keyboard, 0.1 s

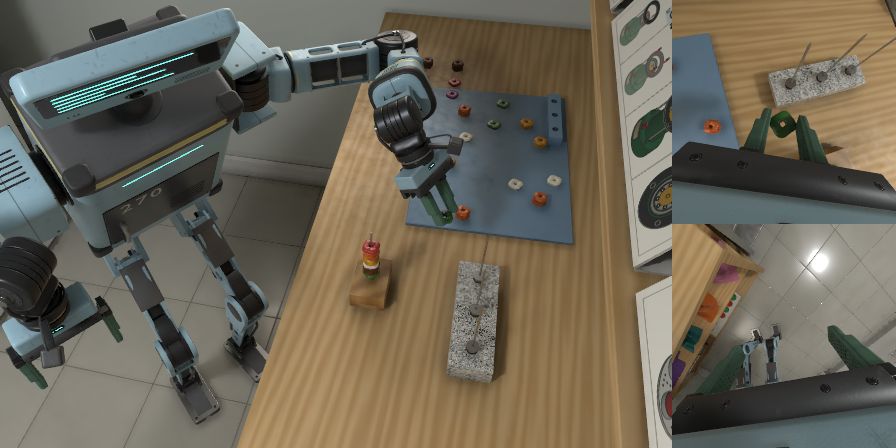R -421 812 454, 0 100 0, -78 0 -62, 110. L 171 894 789, 44 82 -37, -64 0 -77, 33. Base. Camera 1055, -3 76 65, 100 4 0

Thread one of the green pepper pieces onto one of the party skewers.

L> d2 r6 s23 q1 x6
